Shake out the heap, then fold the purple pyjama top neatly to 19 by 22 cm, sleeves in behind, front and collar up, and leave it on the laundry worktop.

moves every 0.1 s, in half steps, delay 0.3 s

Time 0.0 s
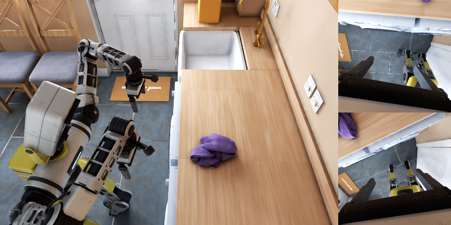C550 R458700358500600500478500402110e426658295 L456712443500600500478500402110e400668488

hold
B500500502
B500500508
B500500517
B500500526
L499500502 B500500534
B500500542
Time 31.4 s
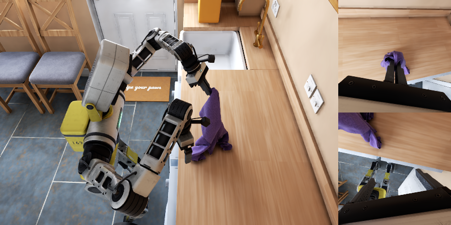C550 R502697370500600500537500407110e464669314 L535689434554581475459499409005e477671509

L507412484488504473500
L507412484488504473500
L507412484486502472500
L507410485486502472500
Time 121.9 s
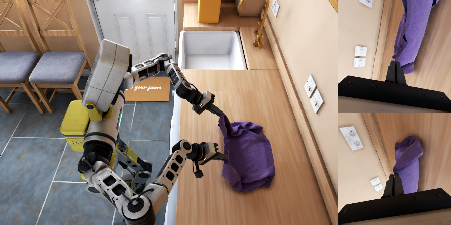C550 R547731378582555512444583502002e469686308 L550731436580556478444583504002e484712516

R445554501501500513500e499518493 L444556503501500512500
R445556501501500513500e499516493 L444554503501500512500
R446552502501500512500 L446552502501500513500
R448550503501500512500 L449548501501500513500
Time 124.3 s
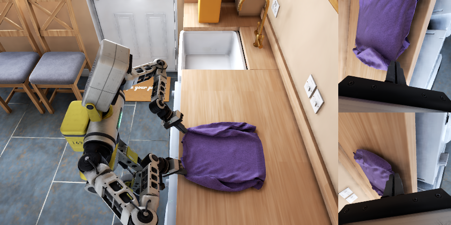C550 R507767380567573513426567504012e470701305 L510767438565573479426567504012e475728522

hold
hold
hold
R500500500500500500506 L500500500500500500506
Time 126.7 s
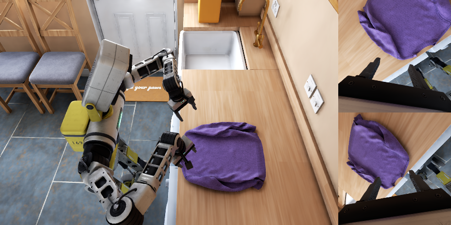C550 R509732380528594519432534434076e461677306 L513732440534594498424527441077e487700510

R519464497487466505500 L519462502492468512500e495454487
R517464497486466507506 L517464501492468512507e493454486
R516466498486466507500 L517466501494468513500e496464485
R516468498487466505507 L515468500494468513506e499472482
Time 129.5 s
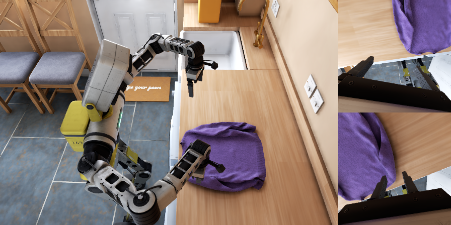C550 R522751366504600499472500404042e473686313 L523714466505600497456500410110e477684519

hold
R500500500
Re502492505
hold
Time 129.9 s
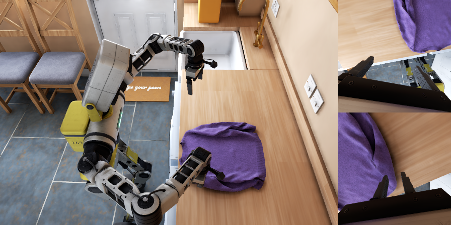C550 R523761365505600499467500406034e474690312 L523714469504600498453500412110e475685521

hold
R499514502
R499528502
R498536504
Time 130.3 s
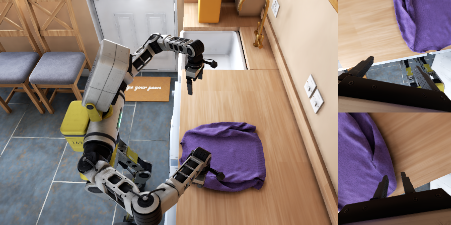C550 R523761365505600498467500406034e474689313 L523714469504600498453500412110e475685521

R498536504
R498536504
R499532502
R499520502
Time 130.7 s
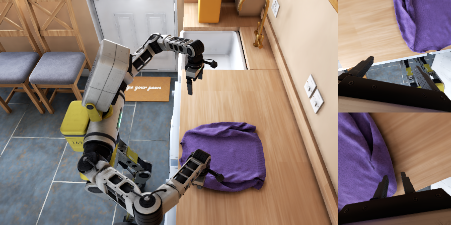C550 R523766366505600499467500406034e476692313 L523714469504600498453500412110e475685521

R499506502500500500493
R499500502
R501500503500500500489
hold
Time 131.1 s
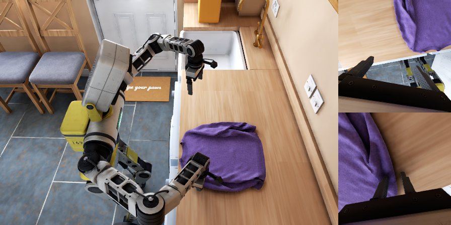C550 R523772366505600499467500406034e477694314 L523714469504600498453500412110e475685521

R501500503500500500491
R503500503
R503500503500500500495
R501500503
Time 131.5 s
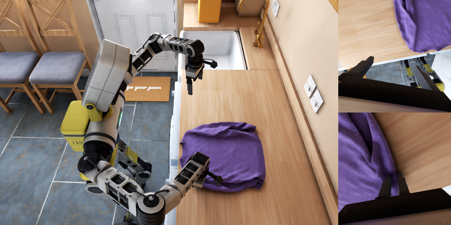C550 R523772366505600498467500406018e477694314 L523714469504600498453500412110e475685521

R500500504
hold
hold
R500500500500500500490
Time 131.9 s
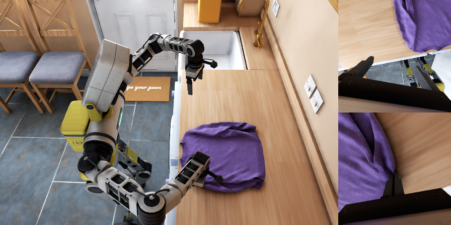C550 R523772367505600498467500406003e477694315 L523714469504600498453500412110e475685521

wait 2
R500486504497498501500 L500500509500504500500
R500470509495494502500 L501500518500508500500
R501460513495492502500 L500500524498508499500
R502458516495492502500 L500500524500508500500
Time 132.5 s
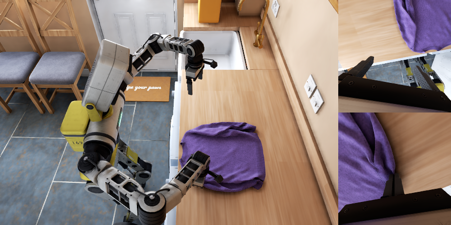C550 R523772368505600498467500406002e478694315 L523714469504600498453500412110e475685521

R502462521493492501500 L501500522500508500500
R500468524491490500500 L501500522500508500500e489500510
R501470531488488501500 L502500525500508500500e486498511
R503472538487488501500 L501498522500508500500
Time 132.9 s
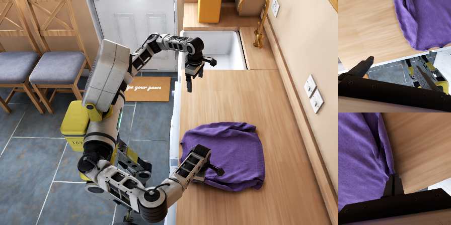C550 R524763371504600494473495404002e479689319 L523714474504600498447500415110e473687524

R502476545487488501500e522476558 L501500513
R503482547486486502500
R503490547484486502500
R502498545483486499500
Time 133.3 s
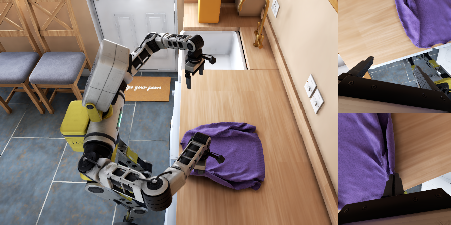C550 R524757378504599486481487403002e484685329 L523714479504600497442500418110e471687525

R501510547481486498500
R501520547478486499500
R501526542477484498500
R502528536478484499500
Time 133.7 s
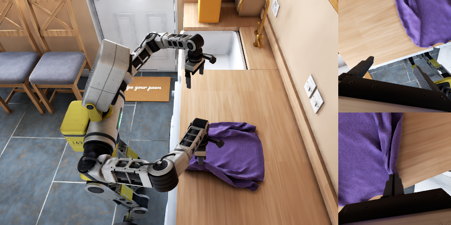C550 R525755388506596474491475404002e488684343 L523714479504600497442500418110e471687525

R502528525483488499500
R502530516486490498500
R502530510486492498500
R500526509487492499500
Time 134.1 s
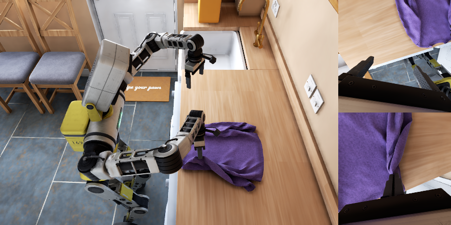C550 R525760397509591460501459409002e491687358 L523714479504600497442500418110e471687525

R500514504492494499500
hold
R500500500
hold
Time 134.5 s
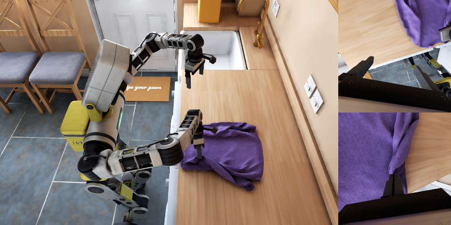C550 R525766399513587452505451413002e492690364 L523714479504600497442500418110e471687525

hold
R499504502
R500508504500502500510
R500506504500502500508
hold
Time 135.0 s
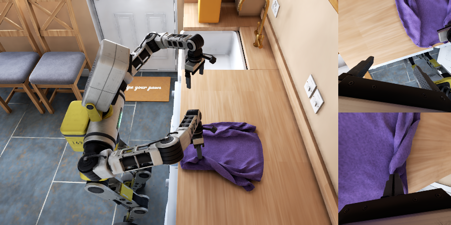C550 R525766399514586451506450414002e492690365 L523714479504600497442500418110e471687525

R500500500500500500497
R500500500500498500495
R500500500500498500505
R500500500500500500500
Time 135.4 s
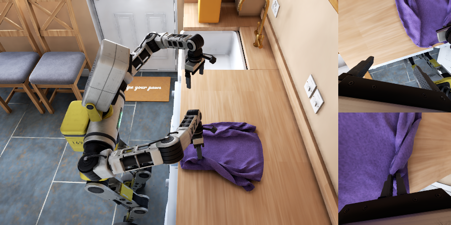C550 R525767400513586451505450413005e492691366 L523714479504600497442500418110e471687525

hold
hold
hold
hold
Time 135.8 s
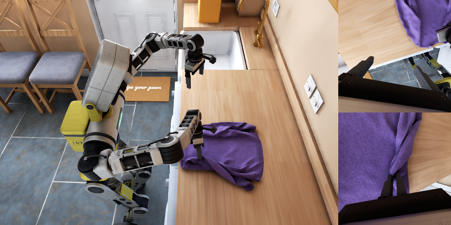C550 R525767400513586451506450414010e492691366 L523714479504600497442500418110e471687525

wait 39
R500500500500500500510
hold
hold
hold
R501498503500500500505
R500486509
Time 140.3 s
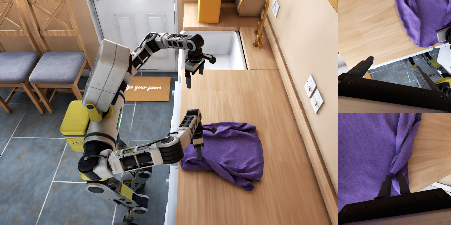C550 R525767400513586451506450414020e492691366 L523714479504600497442500418110e471687525

R502472516500500500505
R502456521
R501446518502500501516
R506442501512500503500
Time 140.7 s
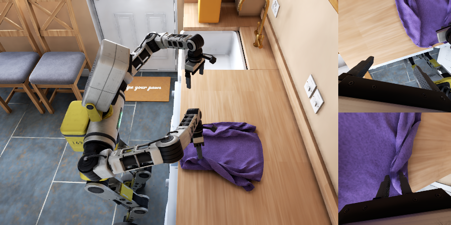C550 R525765401513586451506450413030e492691366 L523714479504600497442500418110e471687525

R513444482524500504517
R522444461530502507500
R527442449530502507517
R529444445530502507500
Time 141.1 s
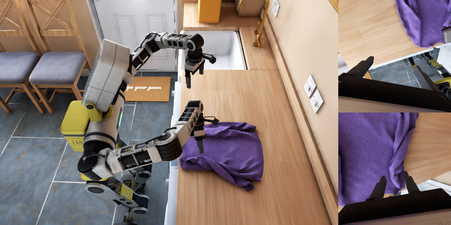C550 R527753402512591459507458409063e490684361 L523714479504600497442500418110e471687525

R527446449530502507510e482488424
R527450455524502506500e483488446
R525454463517502506510
R523458469515504505500
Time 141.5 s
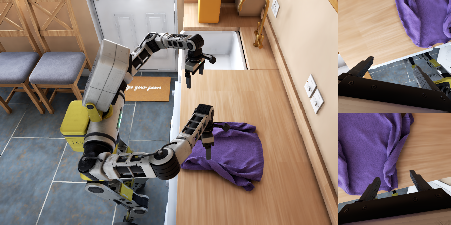C550 R532742392507597478507477403090e488681347 L523714479504600497442500418110e471687525

R523460469515506505510
R519464473515504507500
R515472481513504506500
R509486491507502503500
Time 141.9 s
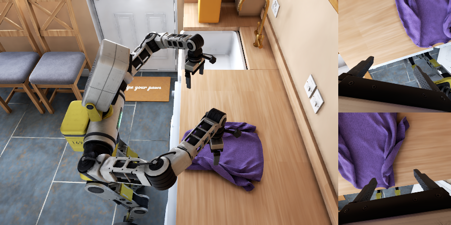C550 R538731383503600494505494400110e485679337 L523714479504600497442500418110e471687525

hold
hold
R522510495500504489487
R545522487500506480475
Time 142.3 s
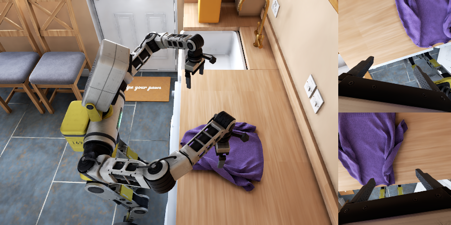C550 R540727381500600500503500400110e484680335 L523714479504600497442500418110e471687525

R560530483499506478500
R566532484500506476487
R568534485500506476500
R569536483500506476488
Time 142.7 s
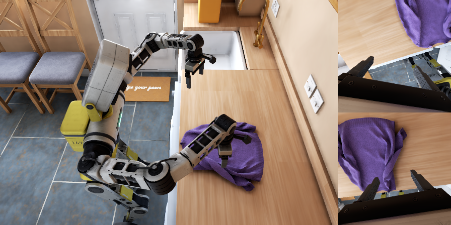C550 R548731378511599500500500400085e485682335 L523714479504600497442500418110e471687525

R566538486500504476500
R563540487500506476493
R557542490499506478500
R552544492497504477494
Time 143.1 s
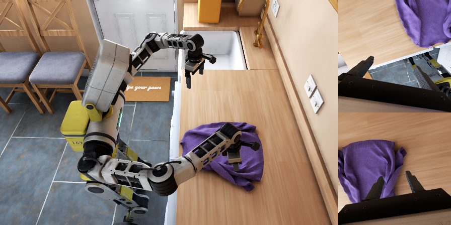C550 R562739375528596499496500400060e487687336 L523714479504600497442500418110e471687525

R548548491497504477500
R545552492499504478493
R543552493498504479500
R542548495498504479494e507522514
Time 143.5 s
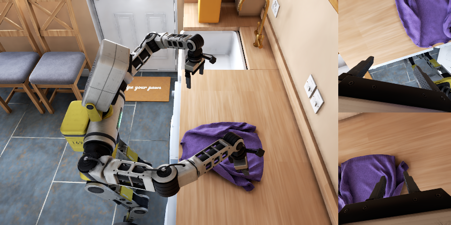C550 R574748373543590496492499400047e489693337 L523714479504600497442500418110e471687525

R537542495499504478500
R528534495498504479500
R515520496499504487500
hold
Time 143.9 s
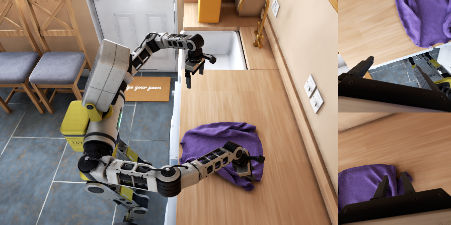C550 R582758371555583494489499401034e490697339 L523714479504600497442500418110e471687525

hold
hold
R507512499
R513524499
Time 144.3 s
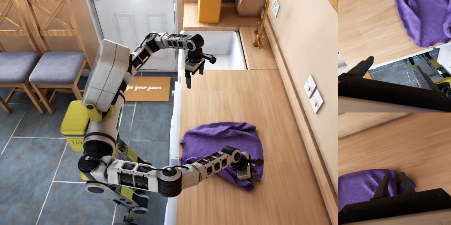C550 R585761371561579492487500401034e491700340 L523714479504600497442500418110e471687526

R517532501
R515530500
R515530500
R513528499
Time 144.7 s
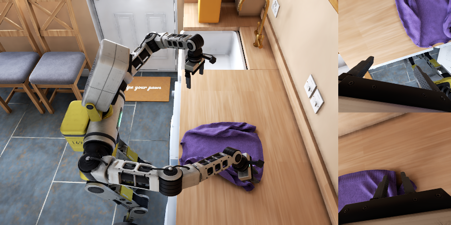C550 R587765371561579492487500401034e491702342 L523714479504600497442500418110e471687526

R508518501
hold
hold
R500500500500500500492
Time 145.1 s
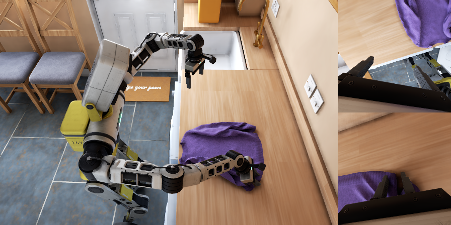C550 R590771371561579492487500401034e493708347 L523714479504600497442500418110e471687526

hold
hold
hold
R502500501500500500491
hold
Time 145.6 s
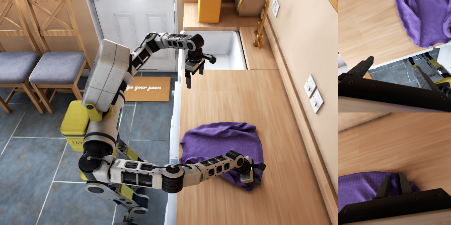C550 R590771371561579492487500401026e493708347 L523714479504600497442500418110e471687526

R499502502
hold
R500500500500500500492
hold
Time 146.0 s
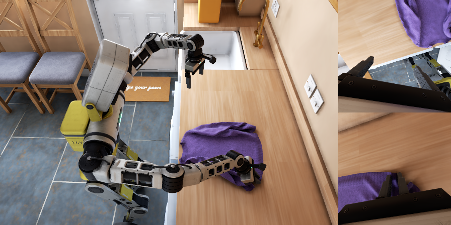C550 R590771371561579492487500401017e493709347 L523714479504600497442500418110e471687526

hold
R501500503
R501500503500500500495
hold
hold
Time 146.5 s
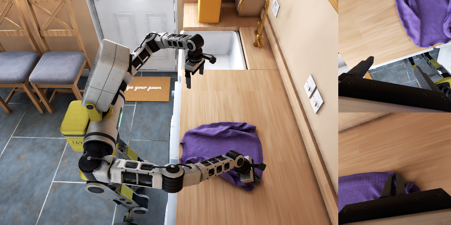C550 R590771371561579492487500401008e493709347 L523714479504600497442500418110e471687526

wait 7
R504486506498498499500
R508472510499496497500
R512462516500496496500
R513462519500494496500
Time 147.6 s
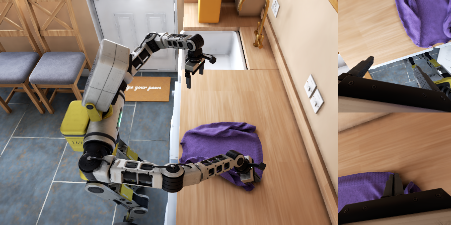C550 R590771371561579492487500401002e493709347 L523714479504600497442500418110e471687526

R515464526498492495500
R517470532496490494500
R517476540496490494500
R515484544496490494500
